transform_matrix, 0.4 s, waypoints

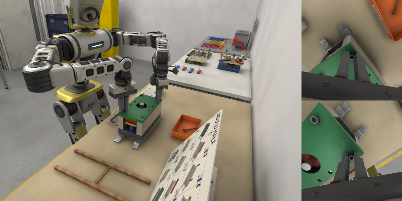R 405 -177 993, 0 0 -100, -40 -92 0, 12. L 487 4 992, 0 -1 -100, 69 -72 0, 12. Base. Camera 832 -778 1436, -39 79 -47, 88 47 6
right matrix: 0.915 -0.403 0.001 0.405 -0.403 -0.915 0.001 -0.177 0.000 -0.001 -1.000 0.993; gripper: 0.012
left matrix: 0.719 0.694 -0.004 0.487 0.694 -0.719 -0.006 0.004 -0.007 0.001 -1.000 0.992; gripper: 0.012
base: 0.000 0.000 0.000

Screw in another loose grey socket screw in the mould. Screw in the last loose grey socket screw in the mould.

right matrix: 0.179 -0.984 0.005 0.406 -0.984 -0.179 0.001 -0.177 0.000 -0.005 -1.000 0.994; gripper: 0.000
left matrix: 0.978 -0.207 -0.003 0.488 -0.207 -0.978 -0.003 0.005 -0.002 0.004 -1.000 0.994; gripper: 0.000
